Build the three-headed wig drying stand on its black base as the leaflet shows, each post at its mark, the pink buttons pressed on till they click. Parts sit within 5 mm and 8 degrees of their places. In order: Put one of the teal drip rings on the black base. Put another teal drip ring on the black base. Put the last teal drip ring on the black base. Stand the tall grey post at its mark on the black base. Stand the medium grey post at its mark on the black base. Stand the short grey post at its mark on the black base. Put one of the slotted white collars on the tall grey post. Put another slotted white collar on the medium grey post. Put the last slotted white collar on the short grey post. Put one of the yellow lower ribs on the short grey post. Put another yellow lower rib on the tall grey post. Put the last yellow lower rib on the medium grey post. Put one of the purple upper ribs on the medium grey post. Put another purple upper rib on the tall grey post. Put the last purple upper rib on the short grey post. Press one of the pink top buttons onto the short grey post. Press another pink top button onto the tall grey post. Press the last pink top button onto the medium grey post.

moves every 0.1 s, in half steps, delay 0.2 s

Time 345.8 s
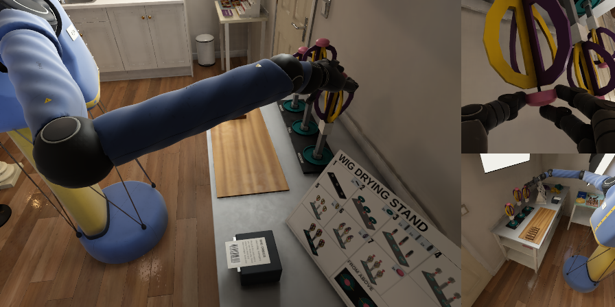C544 R587598438564533569435475572027t500473676i515532678m485513674e432573329

R496502500498500501500
R495508499
R495510499
R495508499
hold
R498504501
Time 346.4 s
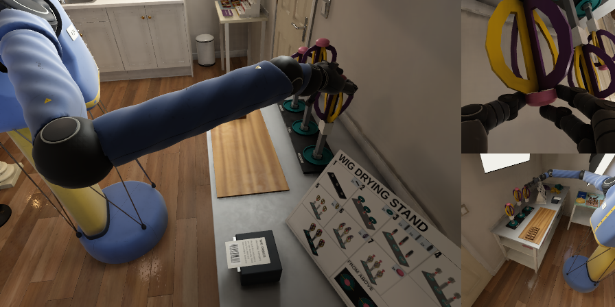C544 R586600437564534569435475572027t500473676i515532678m485513674e432573329

R498500501
R498496501
R497492502
R497488502
hold
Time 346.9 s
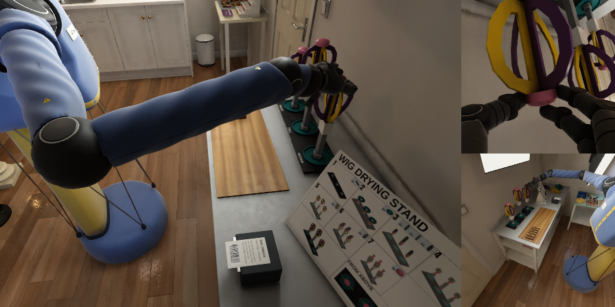C544 R586600437564534569435475572027t500473676i515532678m485513674e432573329

hold
hold
hold
R497498502
R497500502
R497502502
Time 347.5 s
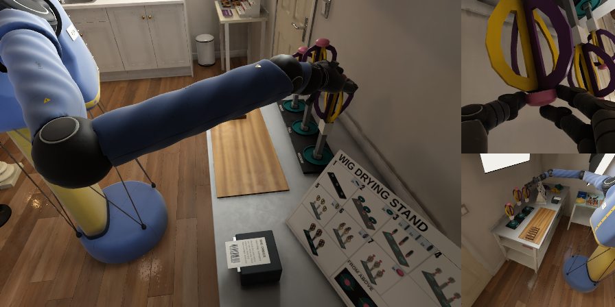C544 R586599437564534569435475572027t500473676i515532678m485513674e432573329

R495502503
hold
hold
hold
R498496501t500512496i500479494m500499500
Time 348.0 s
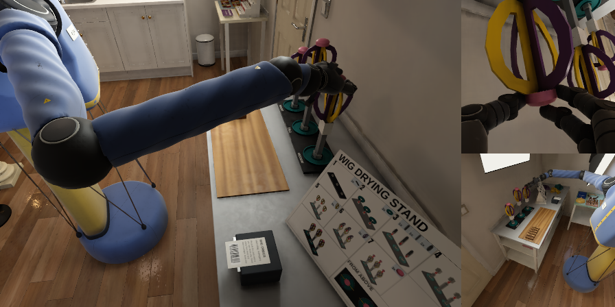C544 R586600437564534569435475572027t500473676i515532678m485513674e432573329

R498494501t500504499i500493498m500499500
Rt500499500i500501500m500501500
Rt500498500i500502500m500503500
R497494502t500497500i500503500m500504500
R496492500t500496500i500504500m500505501
R492484498t500487500i500511500m500520503
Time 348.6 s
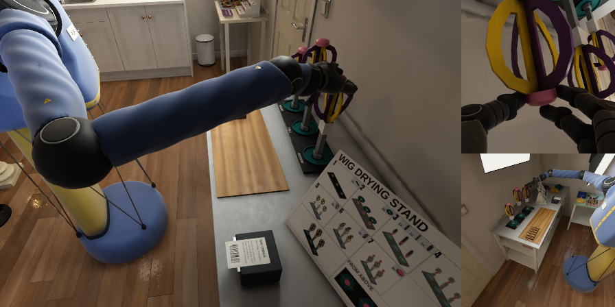C544 R586600437563534569435475572029t500472676i515534678m485513674e432573329

R487474494m500522504
R481464484t500491500i500505500m500520503
R476460468i500499499
R470466443m500505500
R465474423i500498500m500503500
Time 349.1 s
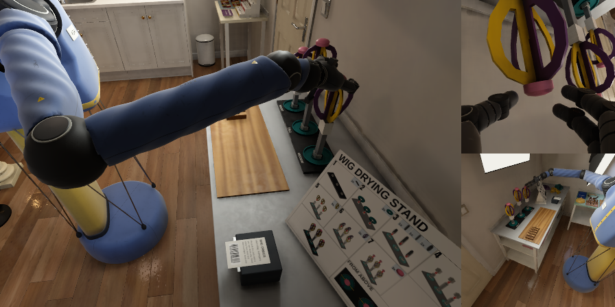C544 R584596435564534569435475572059t500458676i515544679m485536677e429571327

R460480412
R461484414
R465488420
R471488433
R476490449
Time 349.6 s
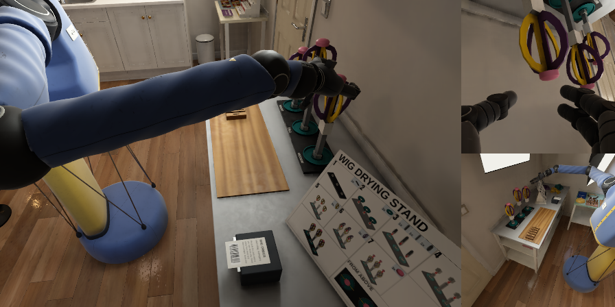C544 R575590415564534569435475572062t500457677i515542678m485541678e415559318

R484492465500498500500
R490494483
hold
hold
hold
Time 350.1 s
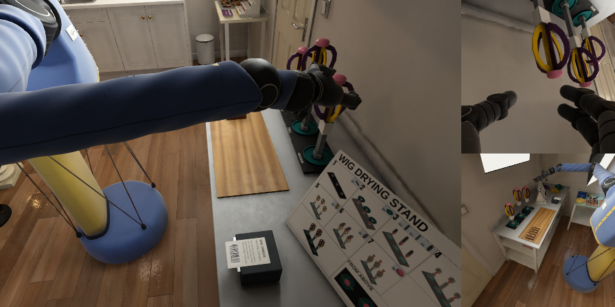C544 R570588403563534570435475572062t500457677i515542678m485541678e407552315

hold
hold
hold
hold
hold
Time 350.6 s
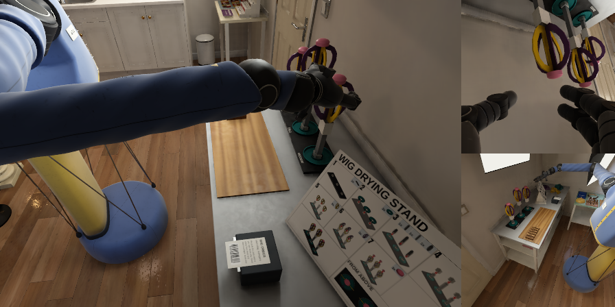C544 R570588403563534570435475572062t500457677i515542678m485541678e406552315

hold
hold
hold
hold
hold
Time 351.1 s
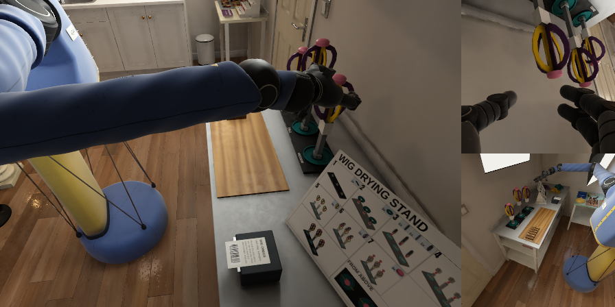C544 R570588403563534570435475572062t500457677i515542678m485541678e406552315

done
